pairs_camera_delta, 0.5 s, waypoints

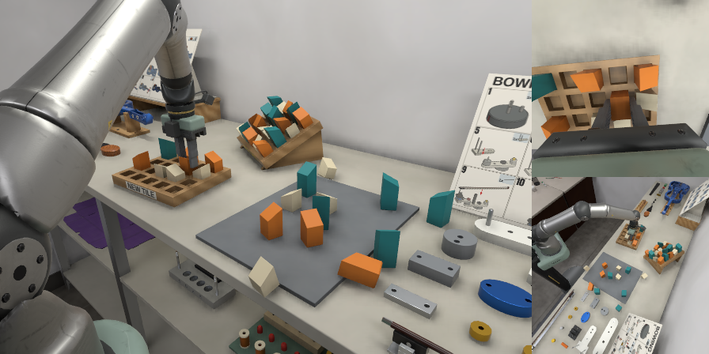R -201 -41 957, 4 91 41, 80 21 -56, 31. Base. Camera 406, -4 -91 -41

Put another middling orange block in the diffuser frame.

position x=+0 y=+0 z=+0 rotation rx=-0.2 ry=-0.2 rz=+0.4 grip=+19 | base forward=+0 left=+0 turn_left=+0.0
